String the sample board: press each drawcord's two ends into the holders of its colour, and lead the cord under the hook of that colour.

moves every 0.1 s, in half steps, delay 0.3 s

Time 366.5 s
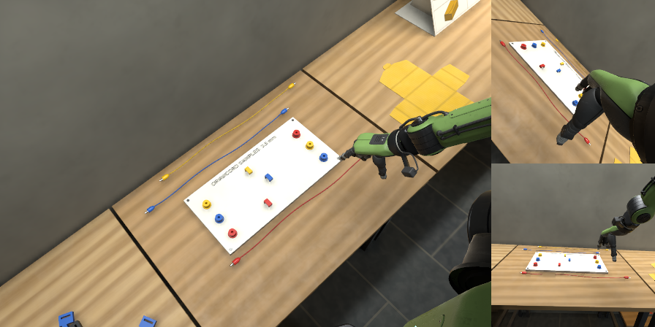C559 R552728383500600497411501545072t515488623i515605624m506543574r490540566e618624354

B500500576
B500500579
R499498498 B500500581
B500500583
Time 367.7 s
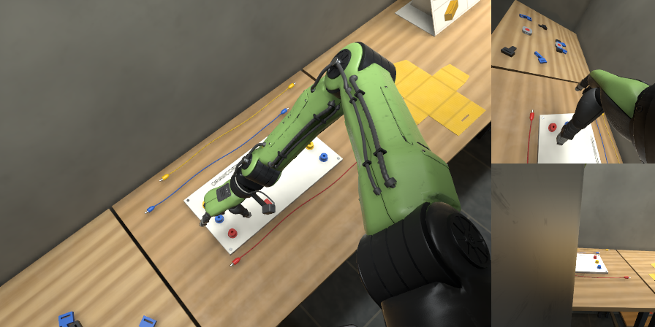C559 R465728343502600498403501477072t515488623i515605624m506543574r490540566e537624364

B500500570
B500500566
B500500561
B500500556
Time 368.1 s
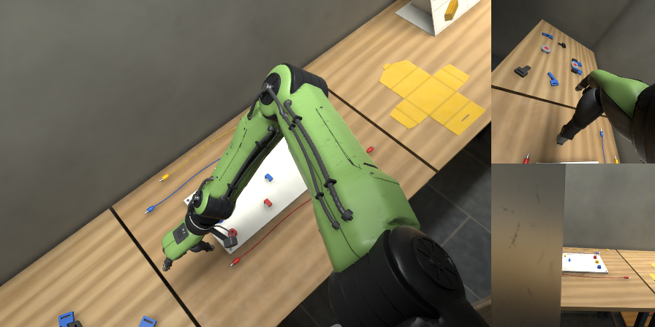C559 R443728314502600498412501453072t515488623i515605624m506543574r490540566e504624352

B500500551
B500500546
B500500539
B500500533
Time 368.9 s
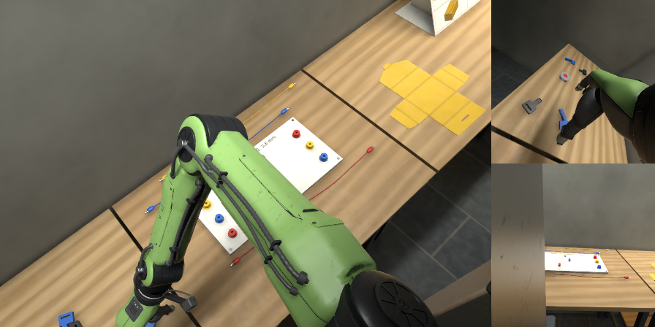C559 R428728278503600499428501431072t515488623i515605624m506543574r490540566e476624331

B496500501
B488500500
B477500500
R504498505 B466500500
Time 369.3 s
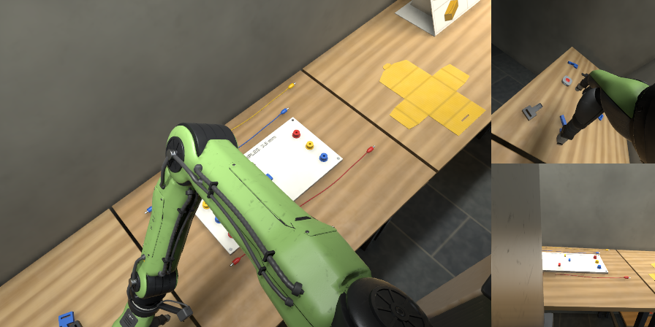C559 R427728275503600499430501429072t515488623i515605624m506543574r490540566e474624329

R506498506 B457500499
B449500499
B442500500
B437500500
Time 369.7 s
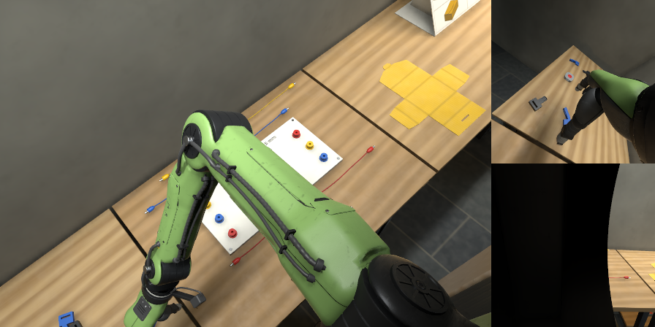C559 R437728285503600499430501429072t515488623i515605624m506543574r490540566e484624339

B435500500
B434500500
B434500500
B437500500
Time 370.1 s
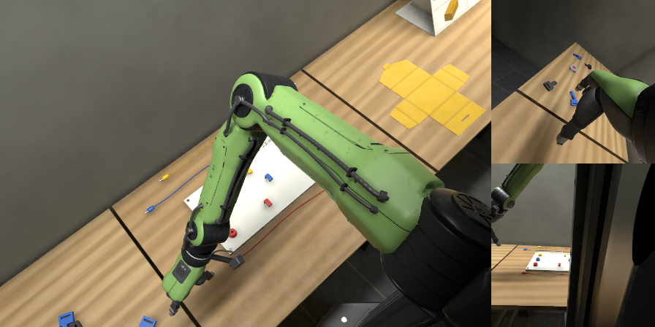C559 R453728302503600499430501429072t515488623i515605624m506543574r490540566e498624353

B442500501
B449500501
B457500500
B467500500
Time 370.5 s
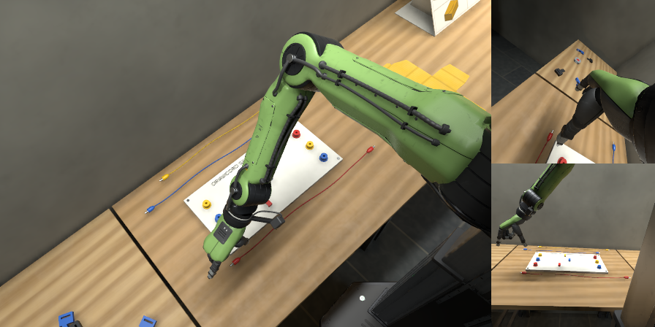C559 R476728324502600499430501429072t515488623i515605624m506543574r490540566e522624377

B477500500
B488500500
B496500498
B500500492
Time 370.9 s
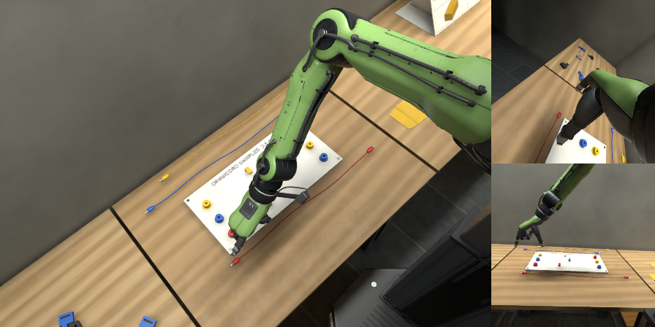C559 R486728334502600499430501429072t515488623i515605624m506543574r490540566e532624387

B501500484
B501500475
B500500467
R503500504 B500500460
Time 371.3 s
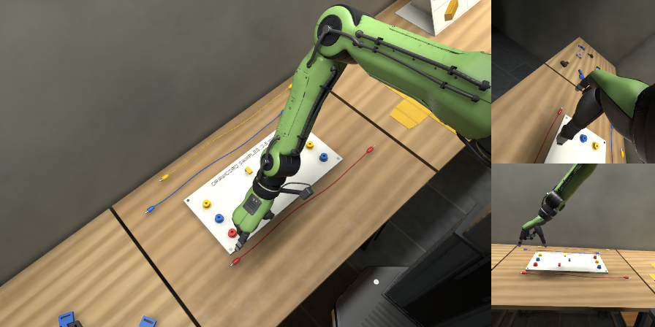C559 R487728337502600499429501430072t515488623i515605624m506543574r490540566e535624390

B500500453
B500500446
R500500500 B500500440
B500500435
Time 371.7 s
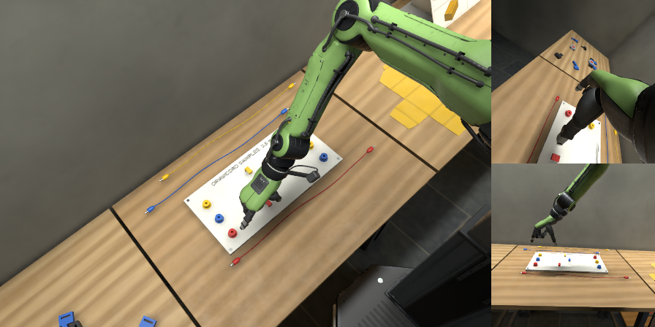C559 R492728352502600499422501438072t515488623i515605624m506543574r490540566e543624397

B500500430
R502500501 B500500426
B500500422
B500500420
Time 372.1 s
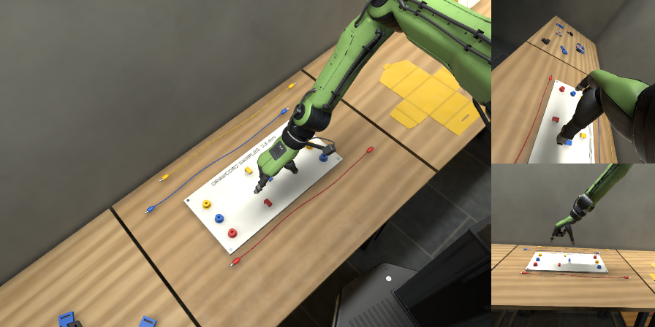C559 R505728379502600498410501456072t515488623i515605624m506543574r490540566e567624414

B500500419
B500500417
B500500417
B500500419
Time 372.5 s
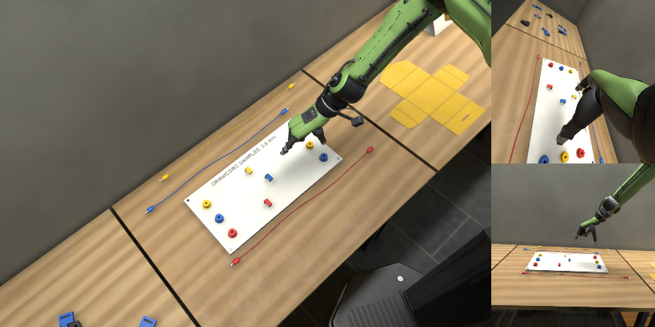C559 R524728402502600498403501476072t515488623i515605624m506543574r490540566e588625422

B500500421
B500500423
B500500427
B500500432
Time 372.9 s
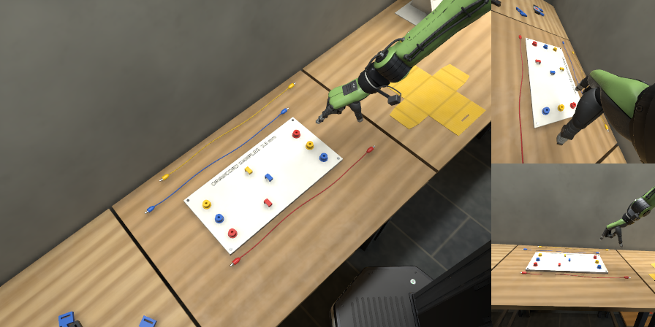C559 R555728426501600497400501504072t515488623i515605624m506543574r490540566e626625427

B500500436
B500500442
B500500448
B500500455
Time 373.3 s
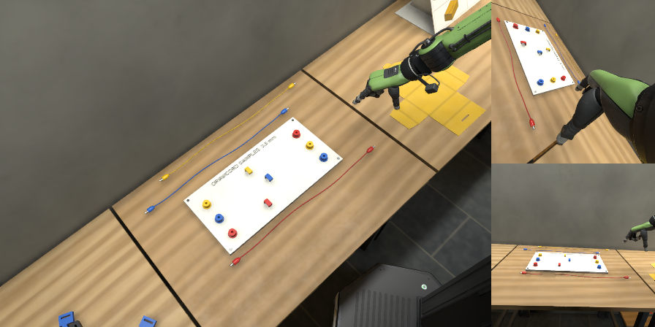C559 R579728436500600497403501522072t515488623i515605624m506543574r490540566e646625425

B500500463
R497498500 B500500471
B500500478
B500500486
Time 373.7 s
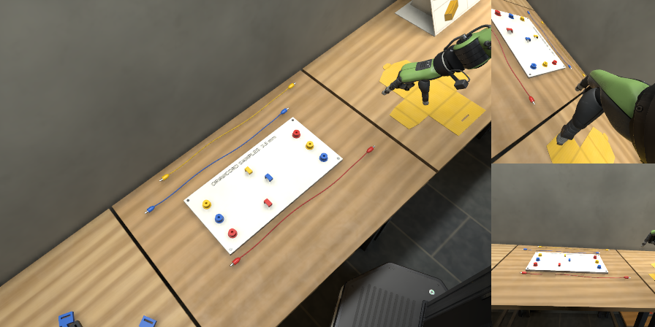C559 R602728441500600497408501538072t515488623i515605624m506543574r490540566e669625418

R499500498 B501500495
B509500500
B524500501
B539500501
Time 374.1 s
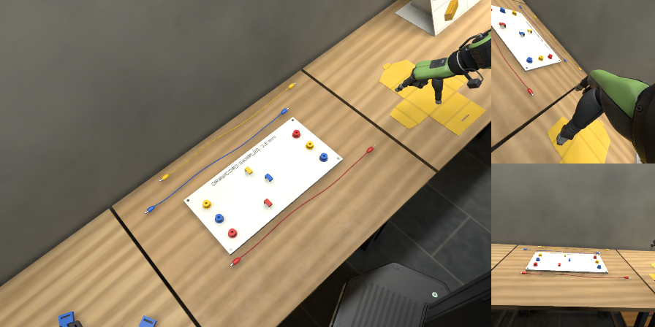C559 R608728442500600497409501542072t515488623i515605624m506543574r490540566e674624416

R488502505 B548500501
B548500500
B539500500
B524500500
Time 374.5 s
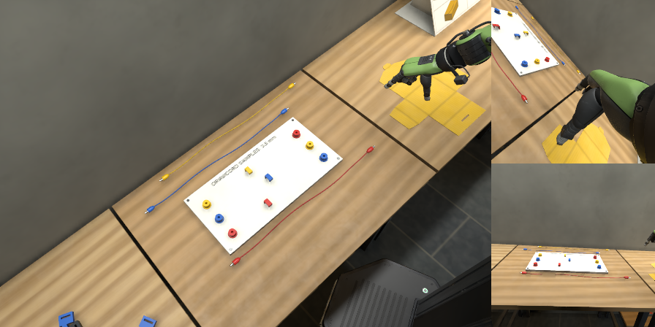C559 R594728449500600498409501542072t515488623i515605624m506543574r490540566e660625423

hold
hold
hold
hold
